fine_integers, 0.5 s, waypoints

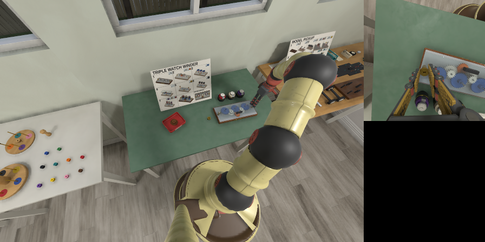R 567 -401 83, 0 0 -100, -44 90 0, 23. Base. Camera 42 179 887, 47 -4 -88, -9 -100 0
56670,-40060,8289,7164,-30551,15,2336,0,0,0

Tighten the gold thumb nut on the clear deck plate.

56705,-39950,8292,-9707,-29816,15,1761,1,-2,0
